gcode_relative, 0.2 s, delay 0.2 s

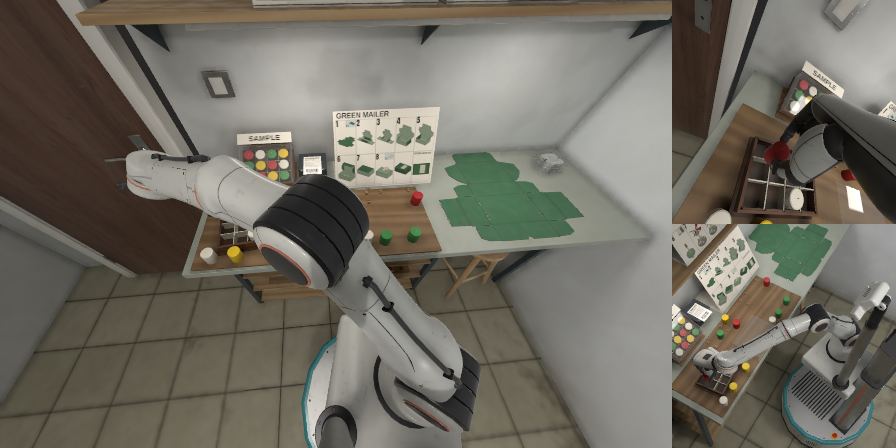R 423 633 134, 0 1 -100, 99 12 0, 20, tips 21 37 176, 21 93 178, 9 64 89, -14 60 80, -31 59 72. Camera 13 173 697, 58 10 -81, 18 -98 0

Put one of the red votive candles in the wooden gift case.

G91 G1 X-6.6 Y-47.1 Z-1.3 A0.0 B0.0 C0.0 S4.5
